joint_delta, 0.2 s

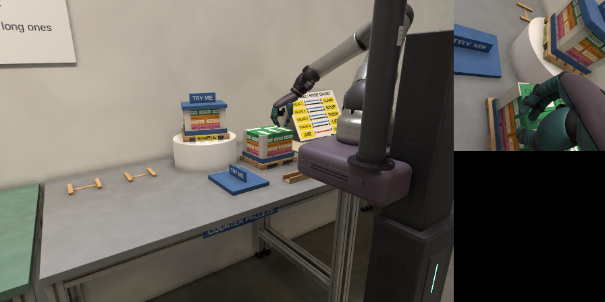R joints 67 51 57 95 -5 43 -78, 530 -127 1022, 2 0 -100, 57 82 1, 13, tips 15 32 124, 24 61 125, 6 61 125, -10 40 66, -21 39 60. Torso joints 758. Base. Camera -390 695 1275, 82 -48 -29, -51 -86 -3

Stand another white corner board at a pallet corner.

R546521527501475596399499t500500500i500501500m500500500r500500500l501500499 B500500500
